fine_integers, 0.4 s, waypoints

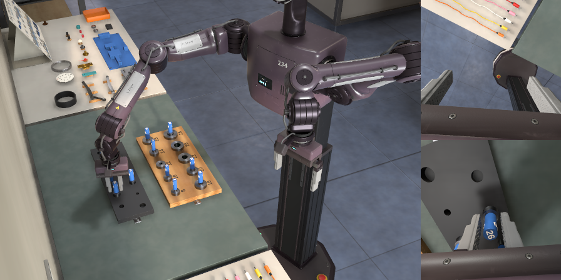R 595 -321 40, 0 0 -100, 82 -57 0, 28. L 429 322 400, 0 0 -100, 0 -100 0, 110. Base. Camera 1320 921 1350, -55 -56 -62, -71 70 -1
59498,-32135,3957,-27803,-14571,64,2808,42876,32208,40020,-31406,-2,29,11000,0,0,0

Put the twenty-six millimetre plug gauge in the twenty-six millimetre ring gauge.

59533,-32175,3757,-27821,-14575,-37,2808,42828,32223,40027,-31412,-4,21,11000,6,-2,-2
